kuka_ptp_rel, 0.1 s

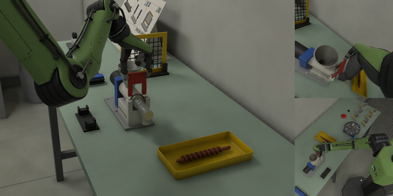R joints 6 28 110 -92 50, 474 -369 176, -3 -2 -100, 68 -73 -1, 36, tips 15 11 124, 15 79 126, 6 45 63, -10 42 56. Torso joints 887. Camera -498 -746 615, 84 30 -45, 34 -94 1

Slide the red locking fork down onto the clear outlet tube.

PTP_REL {A1 -0.14, A2 -0.08, A3 -0.14, A4 0.41, A5 -0.20}
GRIP(20.7)
